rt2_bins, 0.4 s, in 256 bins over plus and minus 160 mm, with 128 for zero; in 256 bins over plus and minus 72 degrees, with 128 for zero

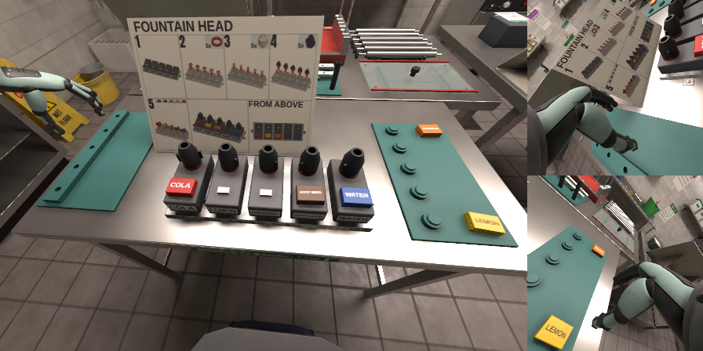R 473 -430 140, 0 0 -100, 97 -25 0, 69, tips 13 -2 104, 18 80 105, 4 80 105. L 527 411 154, 0 0 -100, -82 58 0, 63, tips 13 -1 105, 18 -77 106, 4 -77 105. Base. Head 5 37. Camera 227 2 405, 59 8 -81, 9 -100 -3

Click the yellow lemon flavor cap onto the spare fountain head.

0 128 130 129 128 128 128 36 128 128 128 128 128 128 128 128 128 127 130 127 128 128 128 55 128 128 128 128 128 128 128 128 128 119 149 128 128 128
